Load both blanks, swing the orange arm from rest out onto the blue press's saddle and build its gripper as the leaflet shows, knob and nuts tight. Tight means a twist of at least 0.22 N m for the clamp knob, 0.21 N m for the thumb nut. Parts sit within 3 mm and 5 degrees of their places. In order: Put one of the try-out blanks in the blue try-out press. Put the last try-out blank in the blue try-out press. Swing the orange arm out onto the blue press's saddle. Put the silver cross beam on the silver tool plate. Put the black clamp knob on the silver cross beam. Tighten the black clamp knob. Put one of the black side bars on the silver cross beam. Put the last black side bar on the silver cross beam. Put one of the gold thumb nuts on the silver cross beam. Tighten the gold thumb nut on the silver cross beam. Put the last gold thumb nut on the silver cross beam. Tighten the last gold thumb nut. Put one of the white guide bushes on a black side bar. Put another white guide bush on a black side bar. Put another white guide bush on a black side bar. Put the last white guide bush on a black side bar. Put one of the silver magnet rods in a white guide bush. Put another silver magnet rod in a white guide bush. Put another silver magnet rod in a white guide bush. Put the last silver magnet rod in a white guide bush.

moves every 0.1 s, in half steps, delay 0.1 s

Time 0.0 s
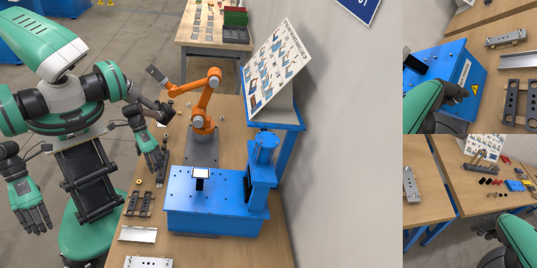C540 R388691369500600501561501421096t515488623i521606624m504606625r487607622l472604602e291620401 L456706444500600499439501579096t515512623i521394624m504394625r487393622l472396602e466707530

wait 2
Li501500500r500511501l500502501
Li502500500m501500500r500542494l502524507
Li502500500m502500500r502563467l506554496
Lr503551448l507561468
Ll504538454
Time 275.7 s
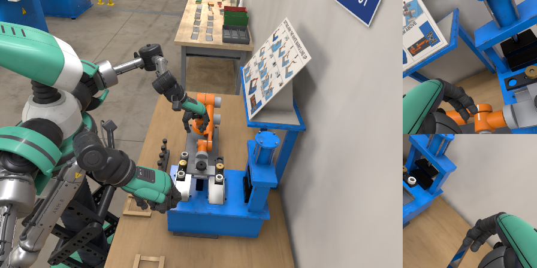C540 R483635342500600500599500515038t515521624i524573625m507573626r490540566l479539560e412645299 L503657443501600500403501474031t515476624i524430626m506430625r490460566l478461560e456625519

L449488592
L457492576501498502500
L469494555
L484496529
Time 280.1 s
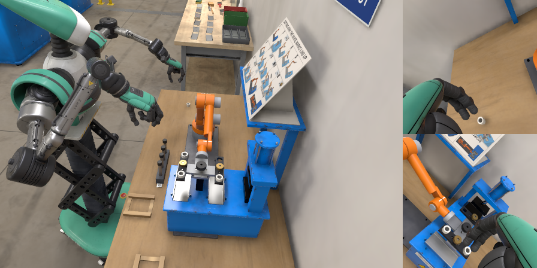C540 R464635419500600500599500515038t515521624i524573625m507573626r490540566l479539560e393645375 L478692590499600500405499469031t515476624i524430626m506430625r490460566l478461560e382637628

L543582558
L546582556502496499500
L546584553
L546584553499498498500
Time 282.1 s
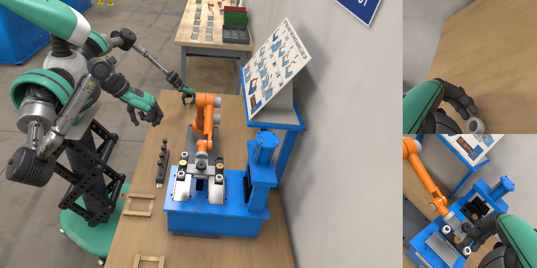C540 R465635419500600500599500515038t515521624i524573625m507573626r490540566l479539560e393644375 L496746615500600501406500466031t515476624i524430626m506430625r490460566l478461560e404649622

hold
hold
hold
L500498503
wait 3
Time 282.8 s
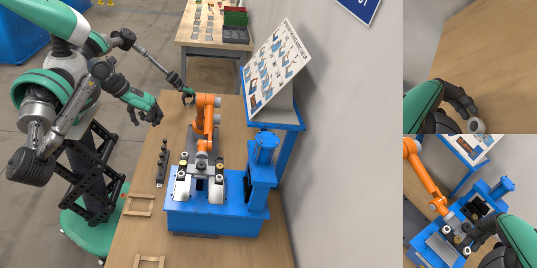C540 R465635419500600500599500515038t515521624i524573625m507573626r490540566l479539560e393644375 L496746615500600501406500466031t515476624i524430626m506430625r490460566l478461560e404649622

L500500500498502501500t500494500i500506500m500506500
Lt500489500i500512500m500511500
L499500498t500496499i500503499m500502499
L499500498t500490497i499505498m500503498r500500498l500500498
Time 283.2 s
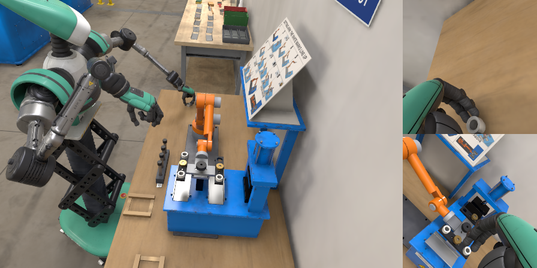C540 R465635419500600500599500515038t515521624i524573625m507573626r490540566l479539560e393644375 L496746615500600500406500467020t515471625i524436626m506437626r490460566l478461560e404649622

Lt502483494i498507497m500505497r500500497l501500497
Lt502481494i498510497m499508497
L500496500r500500497l501499497
L499486498i499511497m500508497r500500497
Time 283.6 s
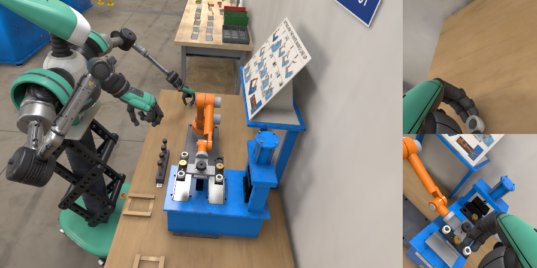C540 R465635419500600500599500515038t515521624i524573625m507573626r490540566l479539560e393644375 L496747615500600500406500467018t515468624i523435625m506437624r490460563l479461557e404649622

L497458492m500508497l500500498
L493432480r500500497l500500498
L484430452500502500500
L473438423500504500500r500499497l500499498
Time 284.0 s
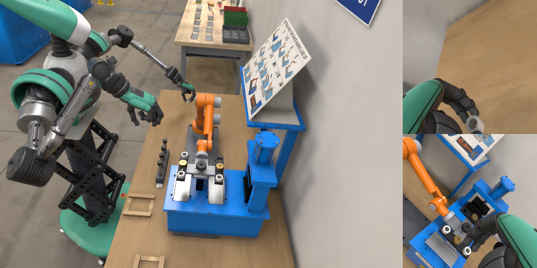C540 R465635419500600500599500515038t515521624i524573625m507573626r490540566l479539560e393644375 L495736612500600500406500467017t515469624i524436625m506437624r490460560l479460554e401646624

L468444409500506500500
L470448405
L469450404498504501500r499499498l500499498
L469450404498504501500
